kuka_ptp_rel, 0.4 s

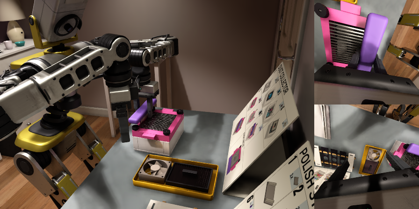R joints 102 51 -80 112 -75 105 34, 385 -198 1004, 0 0 -100, -51 86 0, 110. L joints 90 27 -83 121 -87 96 4, 323 53 909, 0 1 -100, -100 0 0, 37. Torso joints 332. Base. Camera 710 -734 1351, -35 83 -43, 93 36 -6

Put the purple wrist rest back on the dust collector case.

L: PTP_REL {A1 -0.31, A2 0.20, A3 -0.30, A4 0.02, A5 -0.43, A6 -0.23, A7 0.29}
L: GRIP(30.6)
